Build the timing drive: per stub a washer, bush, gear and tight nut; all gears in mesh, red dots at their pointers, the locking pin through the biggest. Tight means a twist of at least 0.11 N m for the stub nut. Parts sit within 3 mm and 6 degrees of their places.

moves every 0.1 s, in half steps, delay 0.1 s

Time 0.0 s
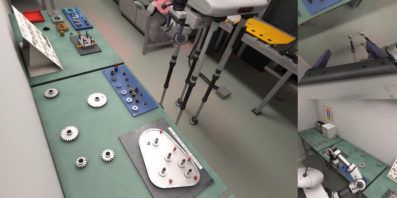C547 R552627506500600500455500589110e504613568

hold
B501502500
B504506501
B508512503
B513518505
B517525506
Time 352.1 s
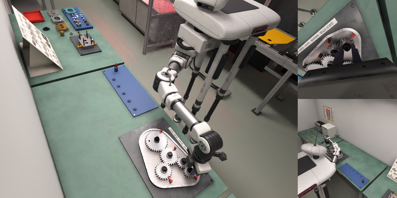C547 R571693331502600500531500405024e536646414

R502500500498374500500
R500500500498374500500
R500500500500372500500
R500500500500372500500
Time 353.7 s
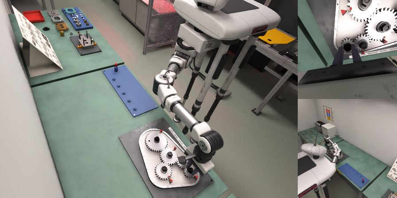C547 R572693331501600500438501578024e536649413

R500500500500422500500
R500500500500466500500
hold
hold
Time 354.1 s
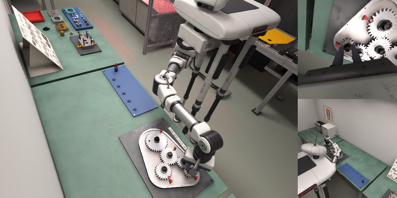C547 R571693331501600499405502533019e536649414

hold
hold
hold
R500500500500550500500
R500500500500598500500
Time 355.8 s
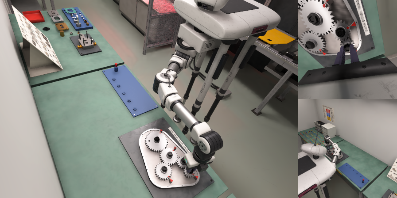C547 R572694332502600501599498510016e536647414

R500500496498626502500
R498500496500626502500e502500500
R498500496500626500500
R498500496500628502500
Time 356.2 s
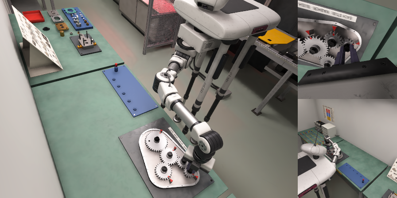C547 R572694332502600501572499430016e536647414

R498500496498628502500
R498500498500626502500
R496500498500626502500
R496500498500626500500
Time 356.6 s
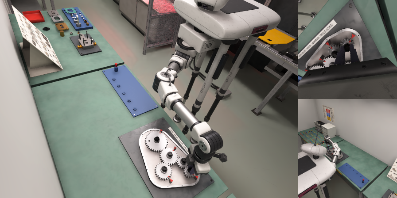C547 R572694331502600500504500400016e536646414

R496500498500628500500
R496500498500620502510
R498500498500578502508
R498500500500532500500
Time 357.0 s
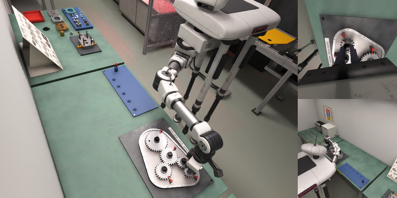C547 R572694331502600500426501433016e536644414

R498500500500506500500
hold
hold
R500500500500492500500
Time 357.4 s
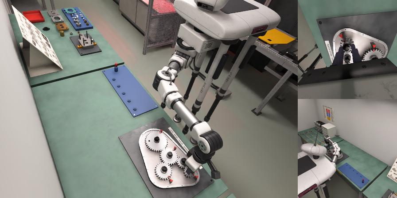C547 R572694331502600500424501435024e536644414

R500500500500450500500
R500500500500406500500
R500500500500380500500
R500500500500374500500
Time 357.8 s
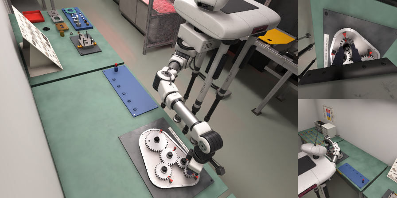C547 R572694331502600500467501406024e536645414

R500500500500374500500
R500500500500374500500
R500500500500374500500
R500500500500374500500
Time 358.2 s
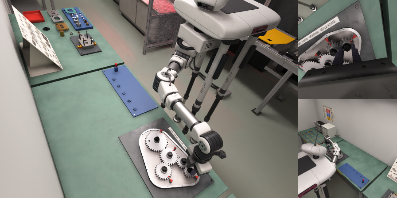C547 R571694331502600500551499414024e536646414

R500500500500374500500
R500500500500374500500
R500500500500374500500e500510498
R500500500500374500500
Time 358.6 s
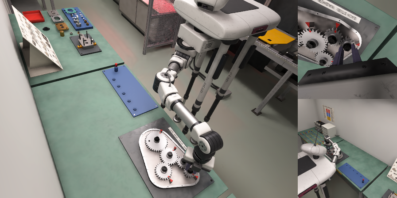C547 R571694331501600500599499484024e536647414

R500500500500374498500
R500500500500374500500
R500502500500374500500
R500502500500372500500
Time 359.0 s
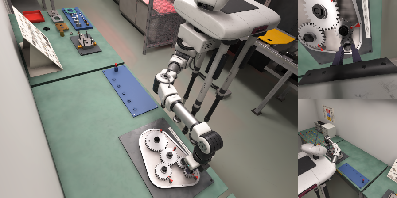C547 R571694331501600500576499565024e536648414

R500500500500372500500
R500498500500374500500
R500498500500374500500
R500500500500374500500
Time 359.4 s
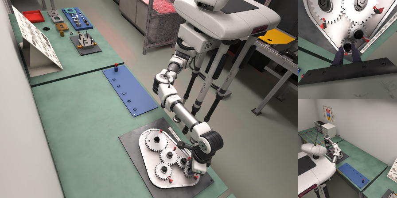C547 R571694331501600500498500600024e536648414

R500500500500374500500
R500500500500374500500
R500500500500374500500
R500500500502382500476
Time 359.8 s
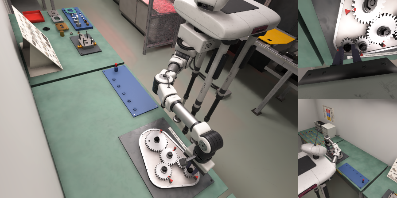C547 R571694331501600499430501571024e536649414

R500500500502422500500
hold
R500502500500494500500
hold
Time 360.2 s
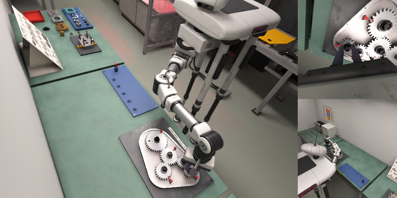C547 R571694331501600500406501533017e536649413

hold
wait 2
R500500500500546500500
R500500500500594500500
R500500500500620500500e500504500
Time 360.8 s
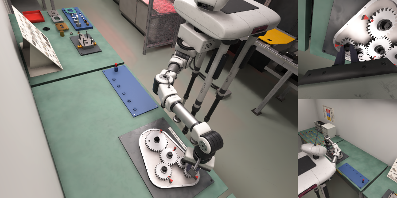C547 R571694331501600500414501550016e536648414

R500500500500620500500
R500500500500620500500
R500500500500622500500
R500500498500622500500
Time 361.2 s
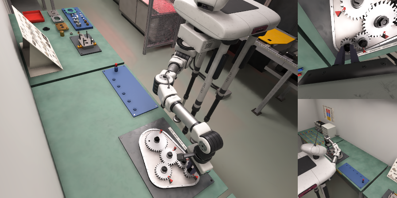C547 R571694331501600500479500598016e536649413

R500500498500620500500
R500500498500620502500
R500500498500622502500
R500500498500622500500
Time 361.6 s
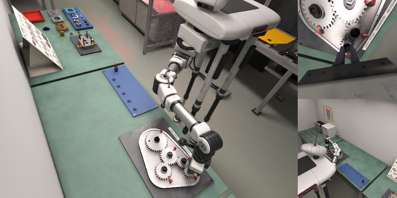C547 R571694332501600501559499581016e536648414

R500500498498622500500
R500500498498620500500
R500500498500620502500
R500500496500622502500
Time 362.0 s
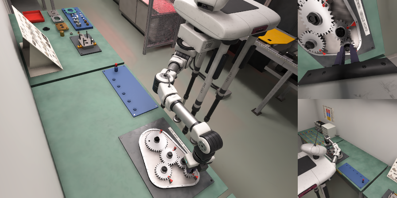C547 R571694332502600501598498521016e536647414

R500500496500622502500
R498500496498622500500e498504498
R498500498498620502500
R498500498498620502500
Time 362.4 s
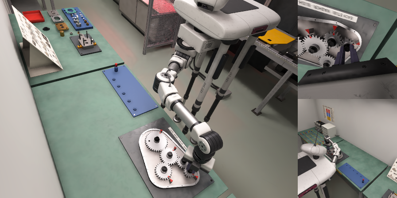C547 R572694332502600501574499433016e536647414

R498500498500618502500
R498500498500606500500
R498500498500590500500
R498500498500572500500
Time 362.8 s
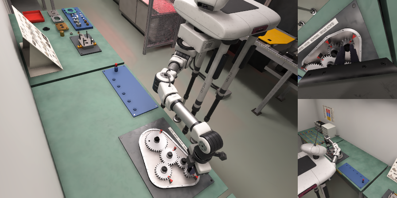C547 R572694331502600500507500400016e536646414

R498500498500560500500
R498500498500546500500
R498500498500536500500
R498500498500526500500
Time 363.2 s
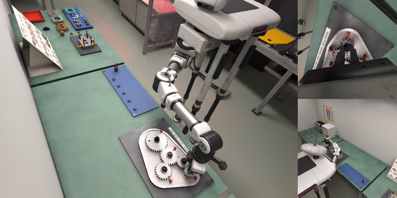C547 R572694331502600500470501405016e536646414

R498500498500520500500
hold
hold
hold
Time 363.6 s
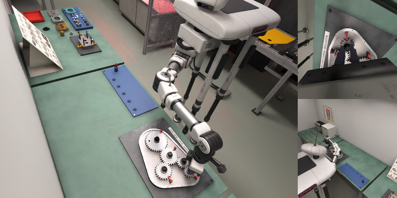C547 R572694331502600500459501409016e536646414

R498500498498502502510
R498500498498502502508
R498498498500500500500
hold
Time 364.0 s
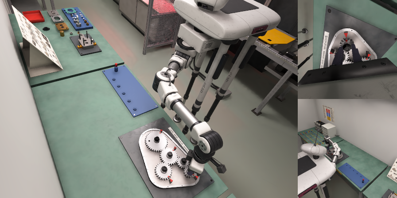C547 R571694331502600500458500409026e536645414

hold
hold
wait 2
R500486500
R500472502
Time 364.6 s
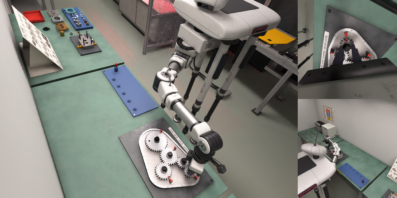C547 R571694331502600500459501409024e536645414

R495466509500496500500
R487474525500490500500
R467486557500476500500
R448494586500462500500
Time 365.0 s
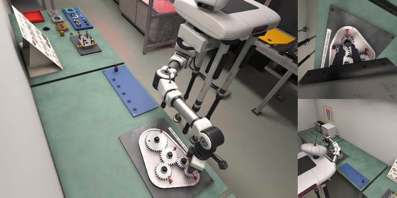C547 R571688333502600500462501408024e534643415

R433500611502450500500
R429500623502446500500
R428502629502444498500
R426500628502444498500e405512610
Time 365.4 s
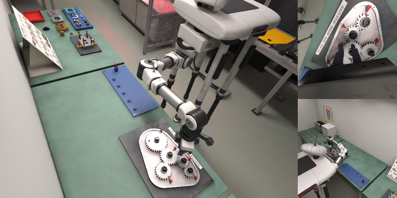C547 R557687356501600500496500400024e508641436

R426500628502444498500e416518611
R427500626502444500504e426522616
R426500628502444500500e438496630
R426502628502444500500e450488637
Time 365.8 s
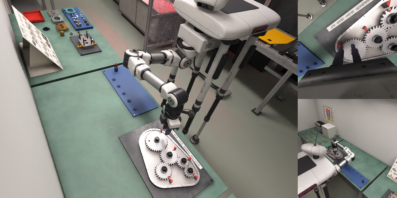C547 R542687381501600499534499406024e493644460

R426500628504444498500e457498644
R426500628502444498500e473494648
R426500628502444498500e484496653
R426498628502444500500e498494657
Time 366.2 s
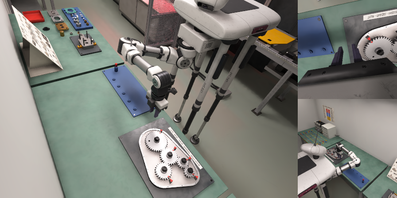C547 R527688407501600500567500426028e486642490

R426500628502442500500e510504656
R426500628502444500500e525498660
R426500628502444498500e538504656
R426498628502444498500e553500651
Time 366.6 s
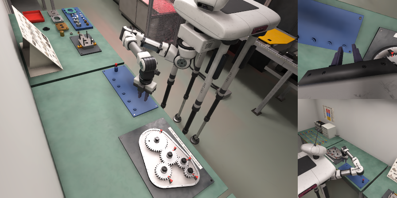C547 R513688432500600500590500456028e491643522

R426500628500444498500e564508642
R426500628500444500500e577496632
R427500626500444500500e584494621
R427500626502444500500e586494605
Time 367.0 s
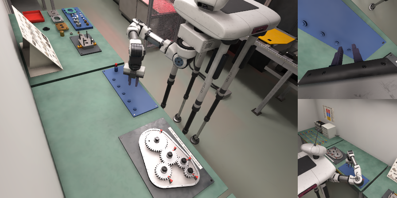C547 R498688457500600500600500494028e505643549

R428500629502444500500e582506588
R428502629502444500500e582502576
R429500625500446500500e577494561
R432500617500448498500e567486546
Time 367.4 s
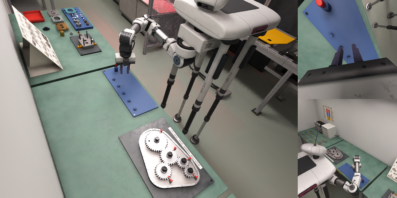C547 R486688480500600500596500527028e518644562

R442500600500454500500
R454502581502464500500
R472500553502476500500
R482500530502486500500
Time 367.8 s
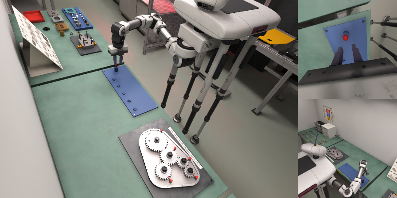C547 R474688500500600500583500556028e529644570

hold
hold
hold
R500500500
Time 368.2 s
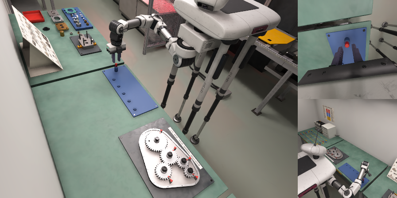C547 R471688504500600500580500561028e529645571

hold
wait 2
R500506498500498500500
R498514498498498500500
R498532498
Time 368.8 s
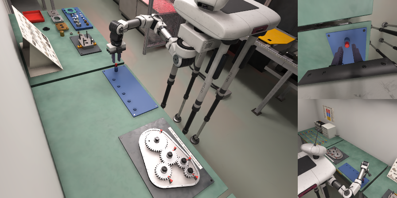C547 R471688504500600500579500561028e529645571

R500542500
R500538500
R500524500
R500510500
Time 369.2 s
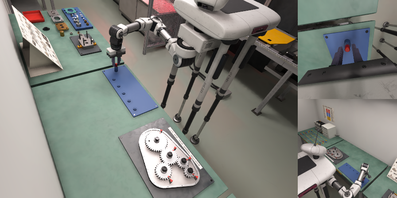C547 R471696504500600500579500561028e529649572

hold
R500500500
R500500500500500500472
hold
hold
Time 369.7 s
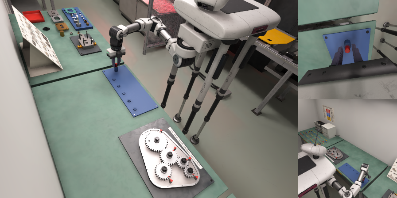C547 R471696504500600500579500561026e530650572

hold
hold
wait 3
R500488500
R500472500
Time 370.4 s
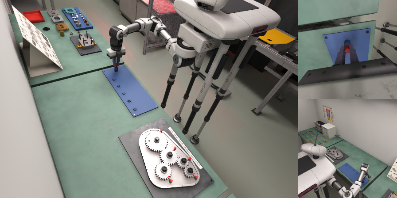C547 R471696504500600500579500561015e530650572

R500440500
R500418500e509428489
R501416492500498500500e510420485
R507432479500496500500
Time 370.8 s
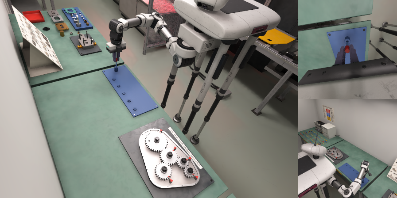C547 R471684504500600500579500561015e530643571

R520462446500488500500
R534484415500482500500
R545496389500474500500
R549500375500472500500
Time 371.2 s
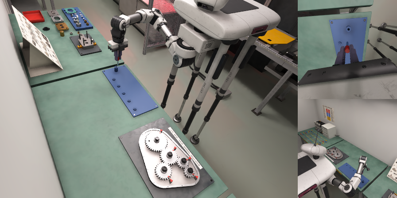C547 R476677491500600500573500568015e527634566

R552500369498470500500
R554500367498472500500e424492425
R554500367498472500500
R552500367500472500500
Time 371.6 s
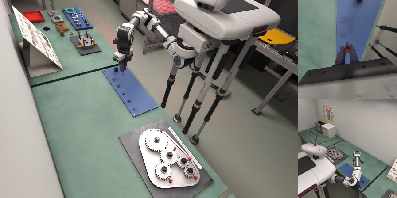C547 R488677462500600500556500583015e510631549

R552500369500470500500
R552500369500470500500
R552500369498470500500
R554500369498472500500e451498371
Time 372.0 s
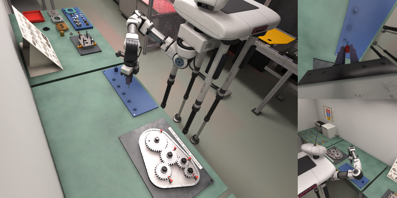C547 R498677440500600501540499592015e500628532

R554500369498472500500e459502366
R554502369500472500500
R552500369498470500500
R552500369498470500500
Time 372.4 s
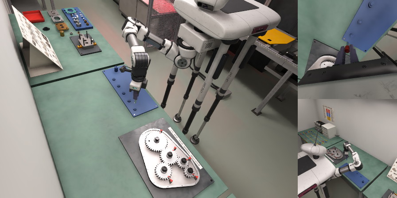C547 R510677410500600501518499598015e491627498

R552500369498470500500
R552500369500472502500
R551500375500472502500
R546502383498474502500
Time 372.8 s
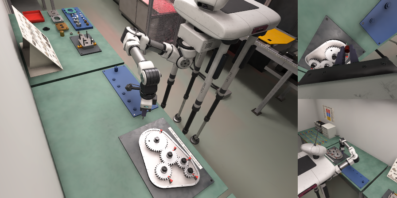C547 R521677384500600501498499600015e494628470

R538510402498478500500
R529520423498482500500
R518526450498488500500
R507528471
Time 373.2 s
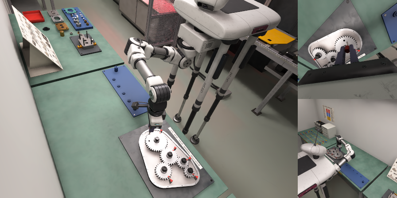C547 R527679369500600500486500599015e499630456

R501520488500498500500
R500512496
hold
R498502502
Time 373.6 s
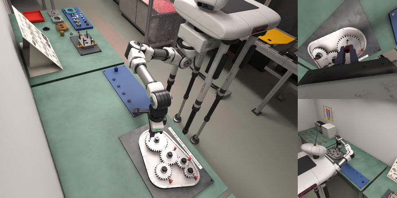C547 R528683366500600500484500599015e500633452

hold
hold
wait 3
R500502500
R500504500498500500500
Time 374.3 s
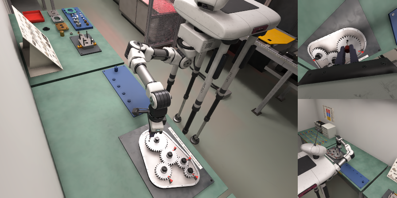C547 R527683367500600500484500599015e500633452

R500508502
R500510502
R500512500
R500512498
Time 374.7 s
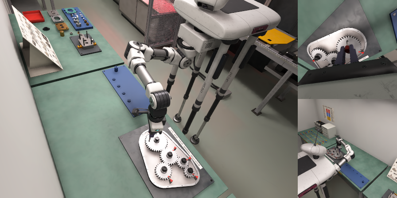C547 R527685367500600499484501599015e499633453

R500512500
R500512500
R500510500
R500510500
